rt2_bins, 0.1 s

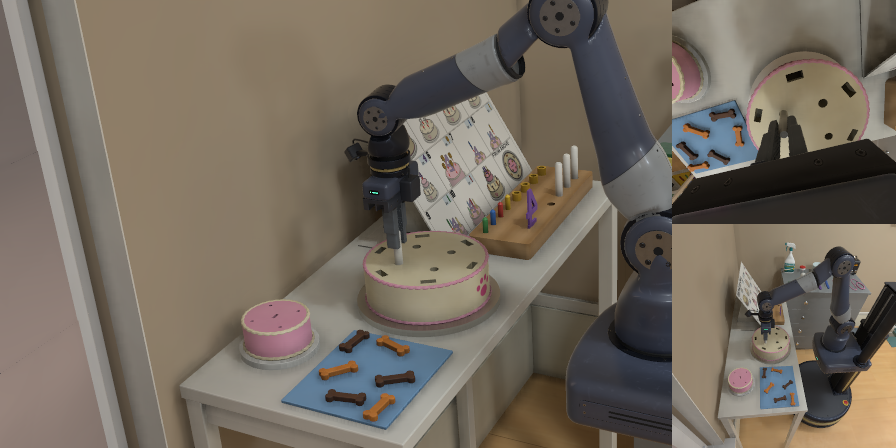R 489 47 968, -1 0 -100, 0 -100 0, 13. Base. Camera -323 1450 1740, 50 -76 -41, -85 -51 -11

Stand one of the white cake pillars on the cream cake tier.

0 128 128 128 128 128 128 189 128 128 128
